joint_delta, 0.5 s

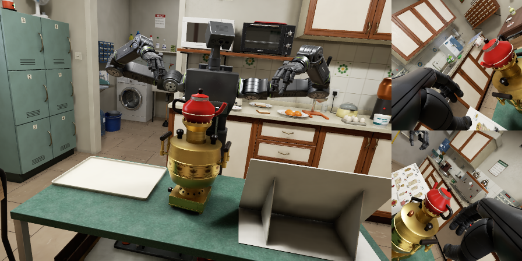R joints 150 82 -114 133 105 -53 18, 402 -192 444, 29 24 -93, 71 60 38, 22, tips 12 22 104, 20 57 105, 5 57 105, -8 34 55, -18 32 50. L joints 123 78 -93 110 112 -57 -5, 486 264 449, 27 -24 -93, -71 61 -36, 30, tips 13 -18 104, 20 -61 105, 6 -61 105, -8 -34 55, -18 -33 50. Torso joints 703. Base. Camera 1371 96 532, -95 -12 -29, -15 99 8

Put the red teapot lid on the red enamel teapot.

R500499500500499500501501i500500500m500500500r500500499l500500499 L492530506500507497477499t500500500m500500500r500500500l500500500 B500500500
